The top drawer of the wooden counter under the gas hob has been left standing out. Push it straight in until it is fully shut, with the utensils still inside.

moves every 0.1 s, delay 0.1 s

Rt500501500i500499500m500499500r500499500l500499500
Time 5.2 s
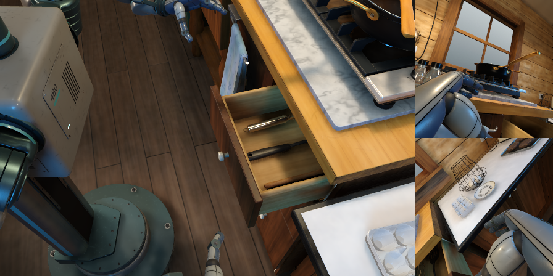C556 R514643285543537582578531445093t515490622i521603619m504605623r487605619l472601598e394653251 L498645442555531422424558470093t515510622i521397619m504395623r487394619l472398598e377611477

R500503502498499499500t500504501i500498501r500498500l500499501
R500507506496498496500t500513502i500494502m500496501r500496500l500496502
R499513511493498493500t500504500i500497501m500495500r500495500l500498501
R497518515490497491500t500502499i500496501m500495500r500494500l500498501
R496521518488496489500t500501498i500496501m500491499l500495503
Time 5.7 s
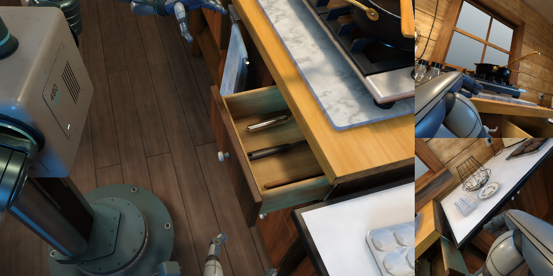C556 R514647288543541580581521446086t515498623i521599621m504600623r488600620l472598600e392654253 L498645442555531422424558470093t515510622i521397619m504395623r487394619l472398598e377611477

R495522519487495488500t500503499i500495501m500495500r500495500
R495523521487495487500t500510500i500492502m500489500r500490500l501494503e485505510
R494523521488495487500t500506500i500490501m500494500r500490500e485499506
R493522522488495487500t500511500i500489501m500489500r500489500l501490503e486494503
R493522523488495487500t500509500i500492500m500494500r500495500l500490503e489494502
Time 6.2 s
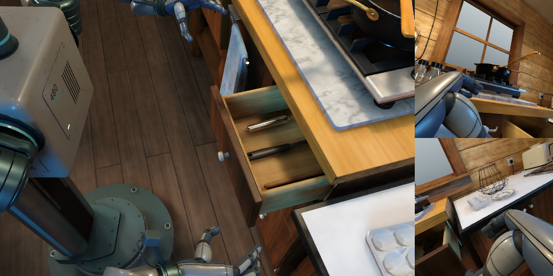C556 R512660299546549574587489452067t515506622i521587623m504588623r488588620l472591603e385657257 L498645442555531422424558470093t515510622i521397619m504395623r487394619l472398598e377611477

R492521524487495487500t500508500i500493500m500488500r500489500l500491503
R492520524487495487500t500506500i500492500m500494500r500494500l500493502
R492518525488496487500t500506500i500487500m500487500r500488500l500492502
R493516527487496487500t500506500i500490500m500494500r500495500l500491501
R495511521490497491500t500507500i500496500m500494500r500494500l500495501e499506505
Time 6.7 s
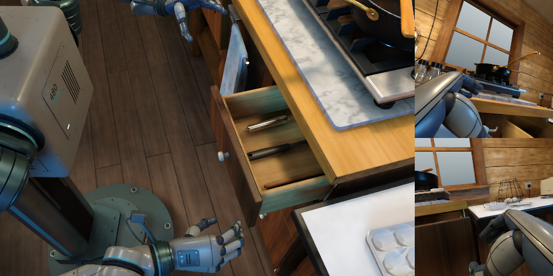C556 R507671313554554564583454468038t515518622i521570623m504572623r488573620l472575608e379660264 L498645442555531422424558470093t515510622i521397619m504395623r487394619l472398598e377611477

Rt500507500i500498500m500497500r500496500l500496500e503495493
R499501502t500499500i500498500e504490488
Rt501508498i500493499m500495499l500499500e504490489
R500500500t500501500i500501500m500499500e504491490
Rt501511498i500497500m500498499e505491491
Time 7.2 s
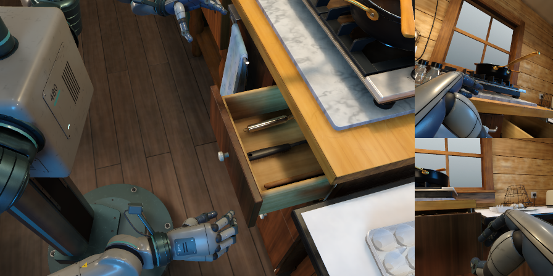C556 R507673316555555563582451471025t516526621i521566622m504567623r488569620l472571608e381657260 L498645442555531422424558470093t515510622i521397619m504395623r487394619l472398598e377611477

Rt499499500i500503500m500502500e505491491
Rt499499500i500502500e504491492
Rt499497501e505492492
Re505491492
Re505491492
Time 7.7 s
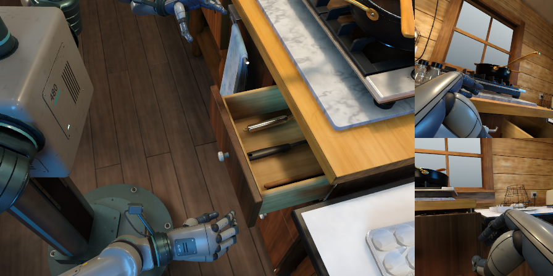C556 R507673316555555563582451471027t515526622i521569623m504569623r488569620l472571608e383652255 L498645442555531422424558470093t515510622i521397619m504395623r487394619l472398598e377611477

Re506490492
Re507489491
Re508488491
Re509486490
Re510484489
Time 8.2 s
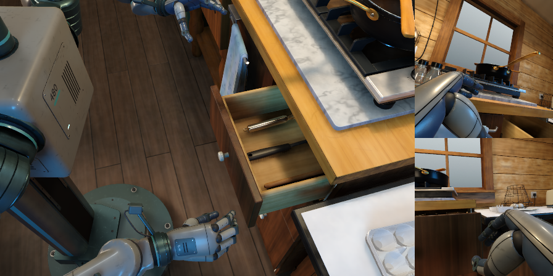C556 R507673316555555563582451471027t515526622i521569623m504569623r488569620l472571608e386647251 L498645442555531422424558470093t515510622i521397619m504395623r487394619l472398598e377611477

Re512482488
Re515478487
Re518475487
Re519474488
R500502505498499498500t500505500i500497500m500496500r500494500l500496500e523477489
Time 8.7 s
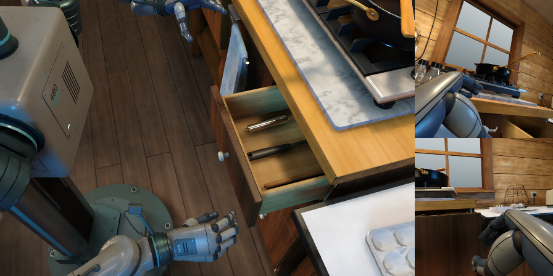C556 R507672316555555563582451471027t515526622i521569623m504569623r488569620l472571608e395634243 L498645442555531422424558470093t515510622i521397619m504395623r487394619l472398598e377611477

R498506517493498494500e536480490
R496509527488497490500t500505500m500495500l500496500
R496508529487498490500i500497500l501497500e577463497
R497506527488498491500i500497500e582465506
R499504529489499492500i500497500e575477516
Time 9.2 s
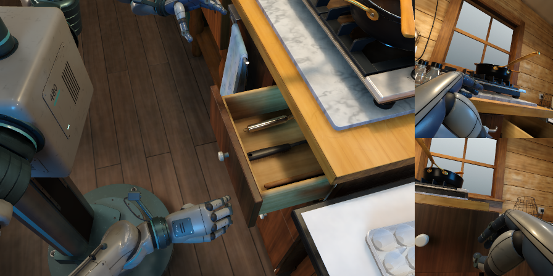C556 R505676327561557555574435485016t515532622i521564623m504563623r488563620l473566608e426618241 L498645442555531422424558470093t515510622i521397619m504395623r487394619l472398598e377612477

R501501529489499492500t500504499i499500500m500499500l500499500e563487521
R506500526491500494500t500501500i500502500e549495521
R512499520493500497500t500503499i500499500
R517499514496500498500t500498500
R520499509
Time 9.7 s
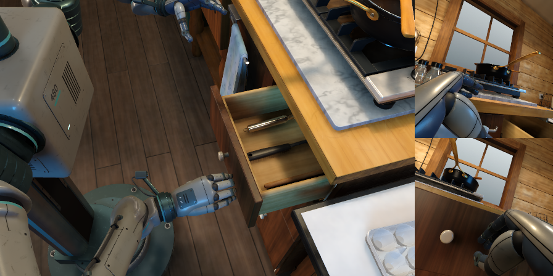C556 R510676339566559547568427496013t515534621i521563623m504562623r488563620l473565608e451614250 L498645442555531422424558470093t515510622i521397619m504395623r487394619l472398598e377612477

R526500508501500499500t500498501
R536500510m500502501
R542501511501500499500i500504500m500503501
R543501512501500498500i500504501m500504502r500503500
R543501512502500498500e520502519
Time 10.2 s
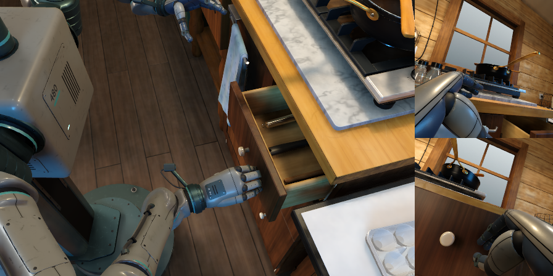C556 R528676344567556548566425495013t515532622i521561622m504561622r488562619l473565608e462613260 L498645442555531422424558470093t515510622i521397619m504395623r487394619l472398598e377612477

R543500512i501504501m500504502
R541500511501501499500r499502501
R538500511501501498500m499504501r499502501
R532500509m499505501
R524500506
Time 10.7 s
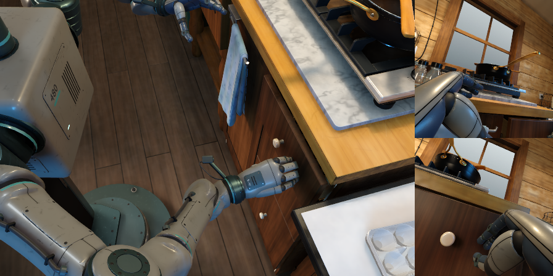C556 R549676350569554549564423493015t515532622i521563623m504562623r487564620l473565608e472614270 L498645442555531422424558470093t515510622i521397619m504395623r487394619l472398598e377612477

R517500504i500503500r500501500
R514500503501500499500
R509500502
R504500501m500504501
Rr501501500
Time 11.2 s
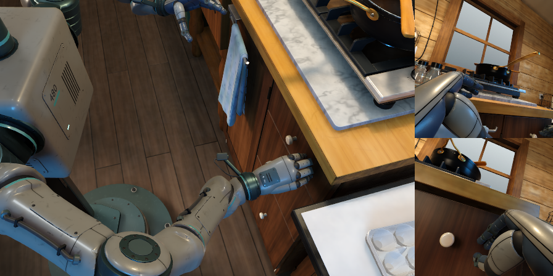C556 R554676351570552549563423492014t515532622i521561623m504561622r487562619l473565608e474615274 L498644441555531422424558470093t515510622i521397619m504395623r487394619l472398598e377612477

hold
Rt500499500i499506501m500507502r500503501l500501500
R497501499m501508502r500504501
R488501496t500498500i499508501m501509502r500505501l500502500
R477499492t500486500i500519500m501519501r500511500l500514499e489499483
R467498489t500492500i501509500m500508500r500504500l500506500
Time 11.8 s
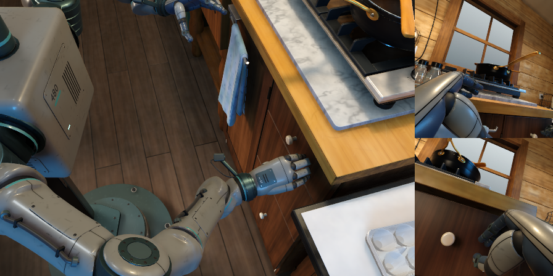C556 R550676350570553549563423493028t515528622i520572624m505572624r488569620l472569608e472615270 L498645442555531422424558470093t515510622i521397619m504395623r487394619l472398598e377612477

R462495487t500489500i501507499m499506499r500510500l500510499
R462494486t500489500i500503499m499502499l500507499
R465494487t500484500i500513499m500512499r500517500l501512497
R470493488t501479500i500522497m500523500r500525500l500519494
R477494490t500478500i500521497m500521500r500525499l499520492
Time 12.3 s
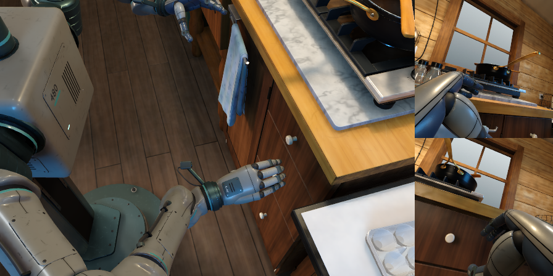C556 R530673343570553549563423492068t515506623i521590622m504589623r488590620l473588605e461613258 L498645442555531422424558470093t515510622i521397619m504395623r487394619l472398598e377612477

R484495493t500484500i500514497m500516500
R490498496t500491499
R496499499
hold
hold
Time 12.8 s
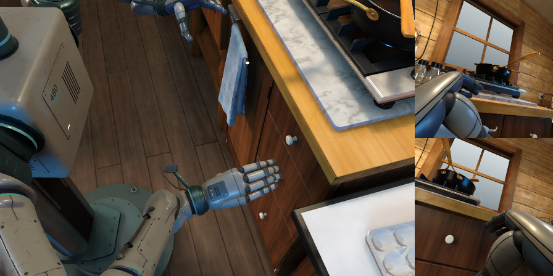C556 R526671341570553549563423492093t515490622i521604619m504605623r488605619l471602598e457612255 L498645442555531422424558470093t515510622i521397619m504395623r487394619l472398598e377612477

hold
R500500500499500500500
hold
hold
hold
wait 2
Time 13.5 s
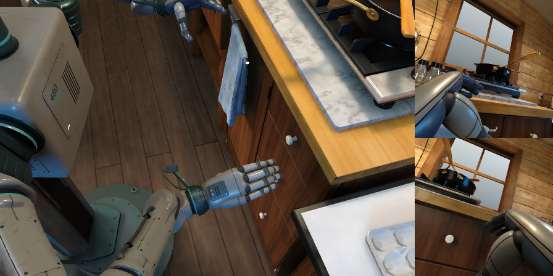C556 R526671341570553549563423493093t515490622i521604619m504605623r488605619l471602598e457612255 L498645442555531422424558470093t515510622i521397619m504395623r487394619l472398598e377611477

hold
hold
hold
hold
hold
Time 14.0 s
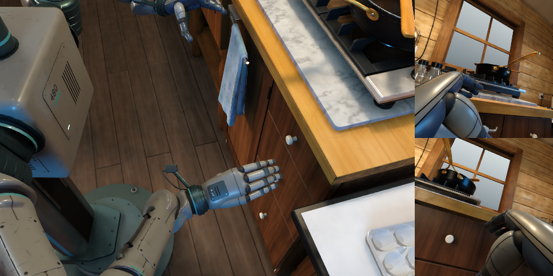C556 R526671341570553549563423493093t515490622i521604619m504605623r488605619l471602598e457612255 L498645442555531422424558470093t515510622i521397619m504395623r487394619l472398598e377611477

done
